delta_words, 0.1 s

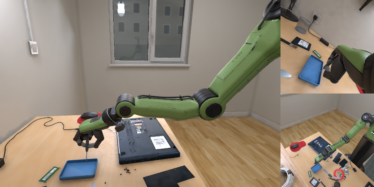R -194 347 482, -23 97 8, -97 -23 -2, 0, tips 17 36 106, 18 57 108, 7 45 63, -10 43 56. Camera 1181, 0 27 96, 100 -1 0

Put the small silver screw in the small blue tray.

R down 7 away 5 tipaway 0 close 1t500506497i501494497m500500500r500500500
